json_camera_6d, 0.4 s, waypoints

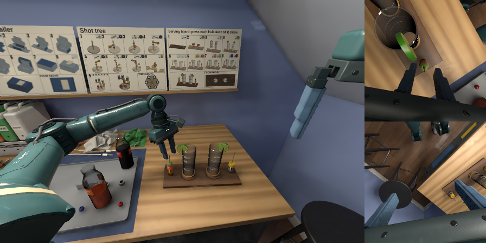R 225 23 175, 0 88 48, -90 -21 38, 110. L -51 127 542, 20 92 33, -64 37 -67, 34. Base. Head 26 29. Camera 510, 0 -88 -48
{"right": {"position": [0.225, 0.023, 0.175], "rotation": [-0.435, 0.431, -0.790, -0.900, -0.210, 0.381], "gripper": 0.110}, "left": {"position": [-0.051, 0.127, 0.542], "rotation": [0.741, 0.076, -0.668, -0.642, 0.373, -0.670], "gripper": 0.034}, "base": [0.000, 0.000, 0.000], "head": [0.450, 0.499]}

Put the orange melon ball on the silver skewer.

{"right": {"position": [0.225, 0.023, 0.175], "rotation": [-0.435, 0.431, -0.790, -0.900, -0.210, 0.381], "gripper": 0.110}, "left": {"position": [-0.093, 0.065, 0.497], "rotation": [0.605, 0.167, -0.779, -0.775, 0.345, -0.529], "gripper": 0.034}, "base": [0.000, 0.000, 0.000], "head": [0.449, 0.499]}
